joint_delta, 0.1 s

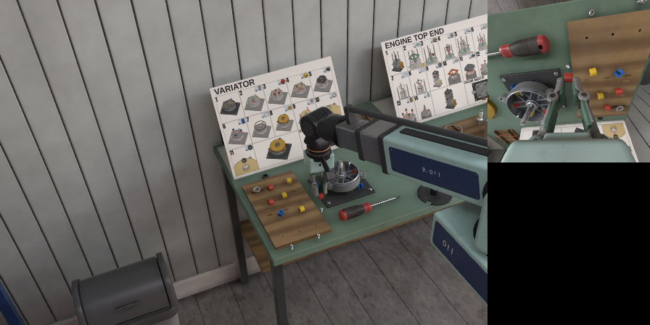R joints 73 77 59 59 0 -77 22, 219 -535 71, 1 0 -100, 100 -9 1, 13. Torso joints 673. Base. Camera 714 546 1120, -20 -76 -62, -94 33 -11

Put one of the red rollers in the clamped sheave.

R559521503503495482603494 B500500500
